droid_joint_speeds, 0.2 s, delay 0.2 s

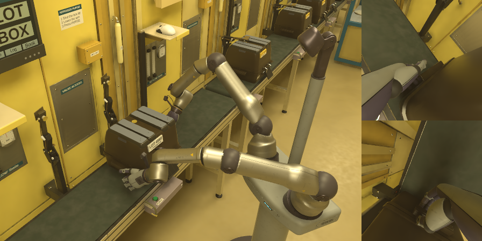R joints 51 27 99 56 41 56, 449 -518 845, 90 41 -11, -9 -6 -99, 11, tips 16 44 135, 24 73 138, 5 71 137, -14 72 133. L joints -32 82 37 23 39 46, 612 -285 828, -35 -83 -44, -84 6 55, 0, tips 71 -105 88, 27 -98 126, 6 -103 133, -16 -96 127. Camera 916 872 1940, -33 -75 -57, -92 39 2

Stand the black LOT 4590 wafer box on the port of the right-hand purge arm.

[0.03, -0.03, 0.02, -0.02, 0.01, 0.00, 0.79, -0.003, -0.046, 0.004, 0.003, 0.031, 0.001, 0.000, 0.026, 0.001, -0.003, 0.026, 0.000, 0.09, -0.35, 0.57, 0.02, -0.21, -0.35, 1.00, 0.000, 0.000, 0.000, 0.000, 0.000, 0.000, 0.000, 0.000, 0.000, 0.000, 0.000, 0.000]
